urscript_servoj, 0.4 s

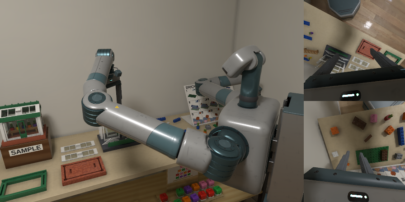R joints 86 33 85 108 -89 -98 -89, 181 -738 906, 0 1 -100, 78 63 1, 39. L joints 105 17 -76 72 99 -111 59, 667 81 1124, 0 0 -100, 0 100 0, 128. Torso joints 628. Base. Camera -99 850 1561, 52 -78 -35, -83 -55 -2
servoj([1.4993, 0.5729, 1.4855, 1.8783, -1.5518, -1.7164, -1.5556]) # right
rq_move(176) # right
servoj([1.8293, 0.2939, -1.3294, 1.2606, 1.7198, -1.9413, 1.0239]) # left
rq_move(0) # left
set_torso([0.628])
set_base([0.000, 0.000, 0.0000])

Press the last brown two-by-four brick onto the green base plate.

servoj([1.4971, 0.5881, 1.4863, 1.8733, -1.5475, -1.7107, -1.5505]) # right
set_base([0.000, 0.000, -0.0004])
